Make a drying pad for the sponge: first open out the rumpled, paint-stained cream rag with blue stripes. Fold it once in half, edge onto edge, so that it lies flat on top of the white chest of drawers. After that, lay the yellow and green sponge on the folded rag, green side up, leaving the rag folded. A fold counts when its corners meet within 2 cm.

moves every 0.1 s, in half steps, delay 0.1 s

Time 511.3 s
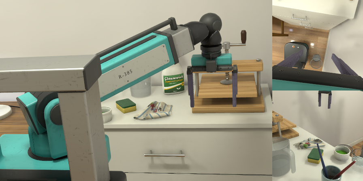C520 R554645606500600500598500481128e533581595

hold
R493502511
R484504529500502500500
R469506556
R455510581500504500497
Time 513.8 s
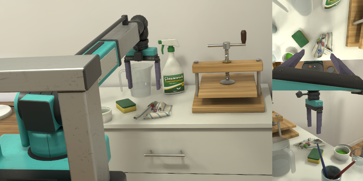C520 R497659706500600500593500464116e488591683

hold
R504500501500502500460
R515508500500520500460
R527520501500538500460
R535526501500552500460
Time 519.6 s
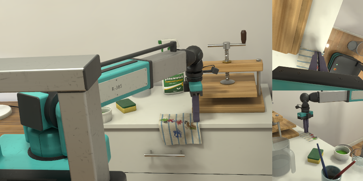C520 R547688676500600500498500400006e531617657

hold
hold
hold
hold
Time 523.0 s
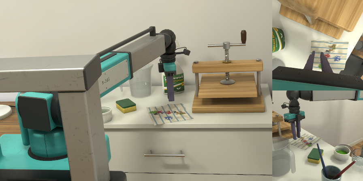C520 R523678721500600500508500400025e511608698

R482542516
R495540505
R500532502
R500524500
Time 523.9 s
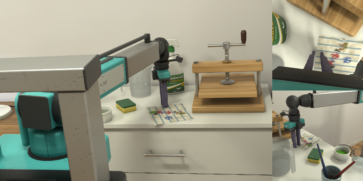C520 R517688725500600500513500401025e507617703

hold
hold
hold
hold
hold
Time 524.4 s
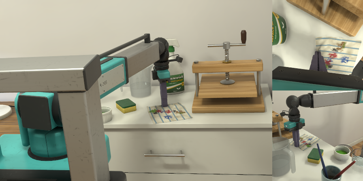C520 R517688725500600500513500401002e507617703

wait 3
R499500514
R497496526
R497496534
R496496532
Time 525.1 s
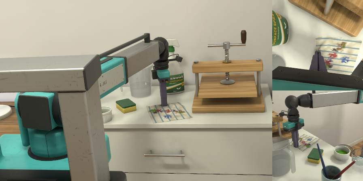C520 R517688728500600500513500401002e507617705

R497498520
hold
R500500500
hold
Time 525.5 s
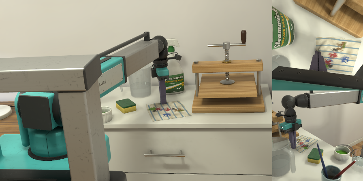C520 R517687732500600500513500401002e506616709

hold
R502480492506500501500
R502458484512500501500
R503442472518500502500
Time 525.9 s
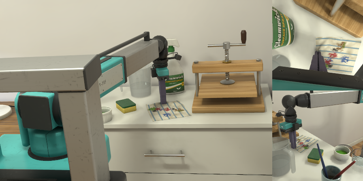C520 R517686732500600502513502401002e507615708

R504438462520498503500
R506444450528498505500
R508456442532500504500
R510468436534502504500
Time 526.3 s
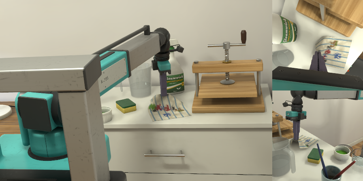C520 R518674724498598517514518403002e508605689

R509482432534500504500
R510494428532500504500
R509510422532500504500
R510522420532500506500
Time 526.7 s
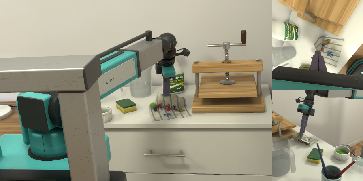C520 R520669709495591541512542410002e510606659

R510530428528500505500
R508534442524500502500
R504542466514500501500
R501546486
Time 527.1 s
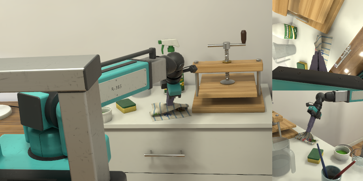C520 R522675694492580560511561421002e511617633

R500546500
R501540504
R499522504
R500506502
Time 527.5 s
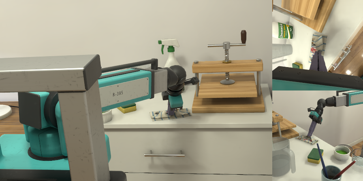C520 R522684693492578561510562422002e512626631

hold
hold
R500500500500500500514
hold
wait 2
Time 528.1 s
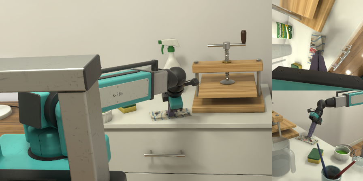C520 R522685693492579561510562422002e511626631

hold
hold
hold
hold
R501490488
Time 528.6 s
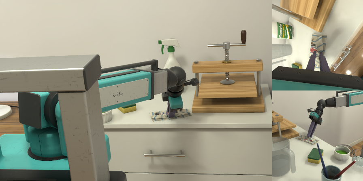C520 R522685693492578562510562422016e511626631

R503474480498500500508
R501458482492500498500
R498452491484500498539
R494458509464498497500
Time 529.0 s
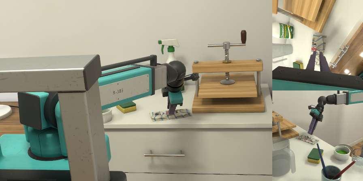C520 R522678690493581558511559420016e511621630

R492466525446498495540
R491470535442500492540
R489472536446502493525
R490474532452500494519
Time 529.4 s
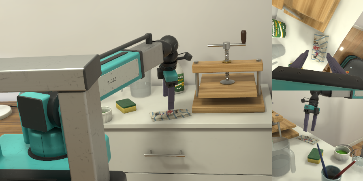C520 R520671695497597525513525404085e509605652

R491480527460500494500
R496486517474500496500
R498494508
hold
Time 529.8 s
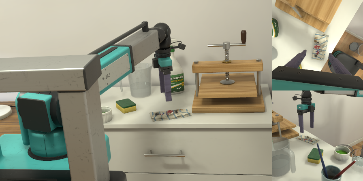C520 R519667700500600500513500401100e507599677

hold
hold
hold
R503512488500500500460
R506524477502500500460
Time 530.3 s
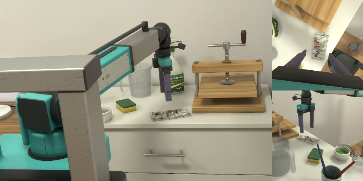C520 R519667700500600501513501401100e507599677

R510532468502500500460
R511534466502500500500
R508538467502500500460
R509540473502502500469
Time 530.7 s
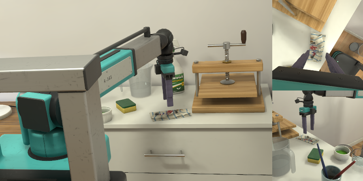C520 R521673693500600502513502401062e508604671

R506540483
R502538492
R500534500
R501528504
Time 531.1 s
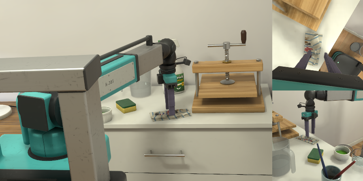C520 R522682689499600503512503401050e509611666

R500522508
R499516512
R498512510
R498510508
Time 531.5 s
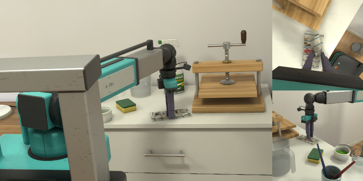C520 R522687691500600503512503401031e509616668

R499506504
R500506502502500500497
R500506500502500500509
hold
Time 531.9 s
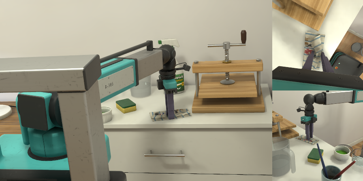C520 R522688692500600503512503401031e509617669

hold
hold
hold
hold
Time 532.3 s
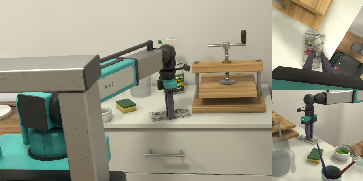C520 R521688692500600503512503401030e509617668

hold
R499506504500500500507
R500506506500500500513
R500506508
R500506508500500500505
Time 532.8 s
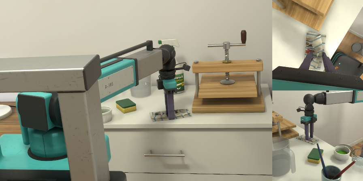C520 R521688692500600503512503401043e509616669

R498506508
R498506508500498500506
R500506508
R500506508
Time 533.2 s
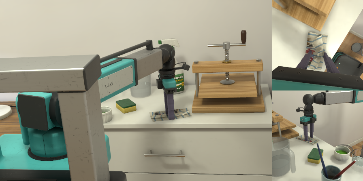C520 R521688694500600502513502401054e509617671

hold
hold
hold
R500504502504500501503
R499502504506500501507
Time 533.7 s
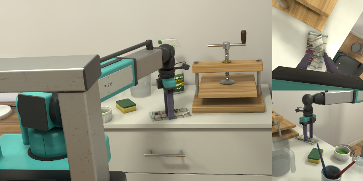C520 R521688695500600502513502401054e509617672

R499502506506500501500
R500502506504500501514
R500504506
R500504508502500500506
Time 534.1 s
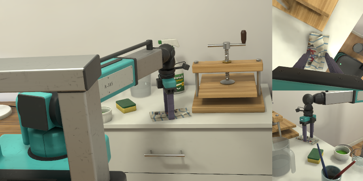C520 R521688696499600504513504401068e509616671

R499504510
R500504508500500500506
R500504508
R498504508
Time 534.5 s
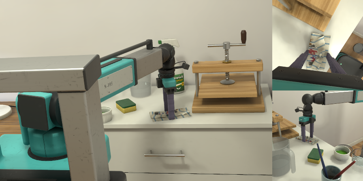C520 R521687697499600504513504401080e509616673

R499504506
hold
hold
R501500504
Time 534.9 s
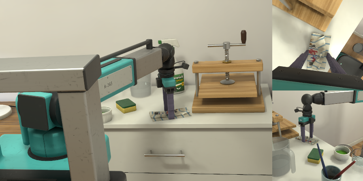C520 R521688698500600504513504401080e509616674

R500498508
R499498512
R497498514
R498498516
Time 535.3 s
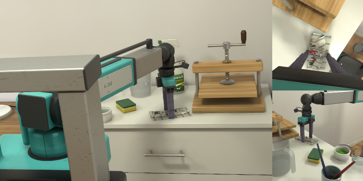C520 R521687699499600504513504401080e509616675

R498500516
R498500516
R499500514
R499500510
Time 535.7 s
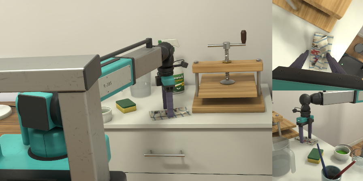C520 R520687703499600504513504401080e508616678

hold
hold
hold
hold
R500482500
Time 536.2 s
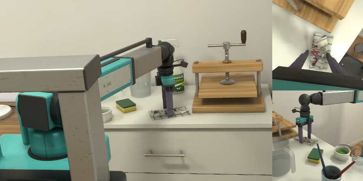C520 R520687704499600504513505401080e508616679

R499466498500502500460
R497464487500502500460
R496474476500502500460
R495486472502504500500
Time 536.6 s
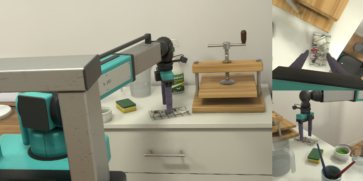C520 R520681702500600505512505401078e508611678

R493496469502504500460
R493500469502504500460
R493500469502504500473
R494500467502504500500
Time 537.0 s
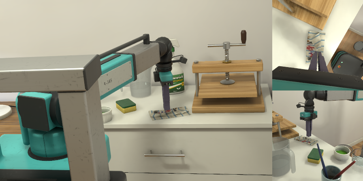C520 R518680696499600506509506401000e506610670

R495502470502504500500
R498512477
R498522485
R499526496
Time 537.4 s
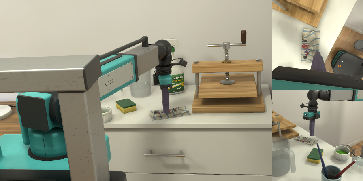C520 R517681690499600508507508401000e505611663

R500528500
R499522504
R500514508
R500510508
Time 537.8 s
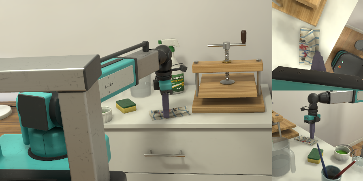C520 R517687690499600507507508401000e505615663

R500510506
R500506502
hold
hold
R499504504500500500510
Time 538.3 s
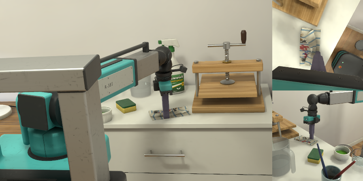C520 R517688691499600507507507401000e505617664

R499504506
R500504506
R500504506500500500513
R499504504
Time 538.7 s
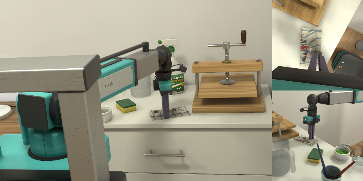C520 R517688692499600508507508401013e505617665

R499504506500500500505
R500504508
hold
R499504504
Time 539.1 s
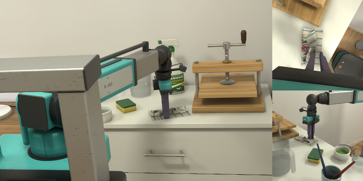C520 R517688693500600507507507400018e505616666

hold
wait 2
R500488500
R500470500
R503456505
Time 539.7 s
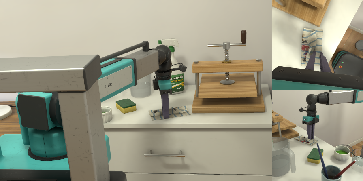C520 R517687693500600507507507400018e505616667

R507452514500500500495
R516464533496498499500
R525476550494494500491
R528486561494494500500
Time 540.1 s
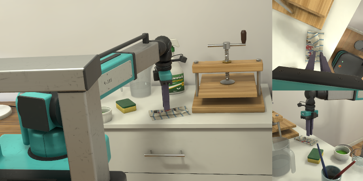C520 R519678697500600506508506400018e506608670

R528488559494494499490
R524490551494494499500
R519492540496496499500
R511496521498498500500
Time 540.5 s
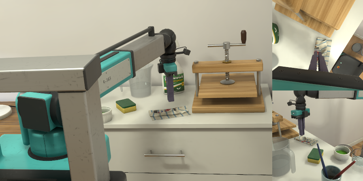C520 R524675709500600501512501401006e513605686

R505498505
hold
hold
hold
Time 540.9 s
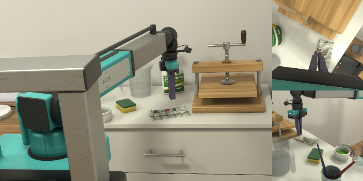C520 R526675711500600500513500401006e514605689

R495506495500480500500
R492514490498456500500
R489518485498442500500
R490520483498436500500
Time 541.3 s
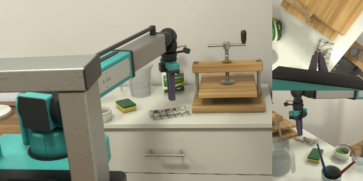C520 R525676710500600500528500404006e513606689

R491522485500444500500
R493524488500456500500
R496528493500476500500
R498528500
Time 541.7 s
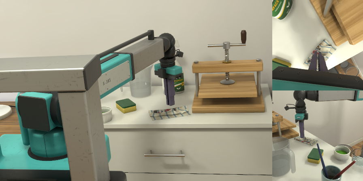C520 R523681707500600500564499423006e511610685

R499524506
R500520506
R500516506
R499512506
